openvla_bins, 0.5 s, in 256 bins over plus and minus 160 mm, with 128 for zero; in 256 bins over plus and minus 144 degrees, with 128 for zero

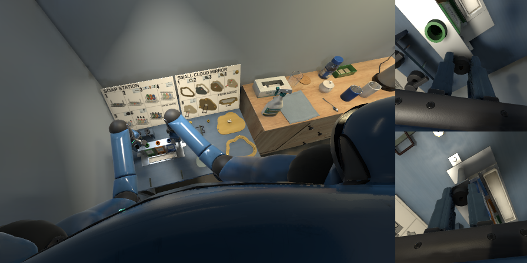R -112 36 907, 0 45 89, -8 89 -45, 22. L -338 86 882, 0 45 89, -51 77 -39, 24. Base. Camera 951, 0 -45 -89

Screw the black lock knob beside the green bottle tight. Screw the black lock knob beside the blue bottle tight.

128 129 128 128 152 176 34 129 128 128 128 152 176 41 128 128 128
